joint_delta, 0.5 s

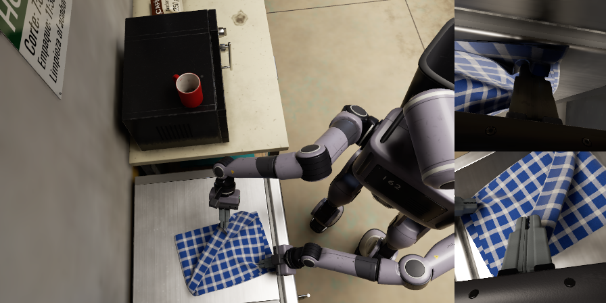R joints 122 -4 130 92 94 72 -114, 540 -389 1001, 53 37 -76, 52 -85 -5, 3. L joints 81 -18 -107 48 -113 34 -144, 547 -212 872, 48 -51 -72, 73 68 1, 2. Torso joints 374. Camera 716 -136 2242, -28 -30 -91, -64 76 -6

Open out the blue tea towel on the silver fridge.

R531508484472553458628503 L557580555623453495661498
